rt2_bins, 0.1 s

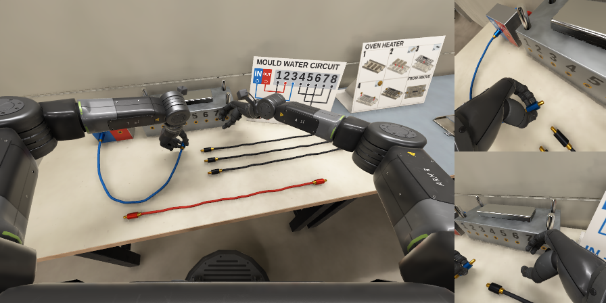R 606 14 89, -12 63 -76, 98 19 0, 34, tips 14 23 125, 24 71 125, 6 72 125, -10 40 66, -21 39 60. L 516 172 60, 12 -35 -93, -15 -93 33, 13, tips 14 -33 124, 23 -61 125, 6 -61 125, -10 -43 56, -22 -41 51. Base. Head 0 52. Camera 71 0 590, 61 0 -79, 0 -100 0

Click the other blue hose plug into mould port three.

0 128 128 128 128 128 128 166 128 128 128 128 128 128 128 128 128 128 128 128 128 128 128 135 136 128 125 131 141 255 128 128 128 128 128 128 128 128 128 128 128 128 128 128 128 128 128 128 128 128
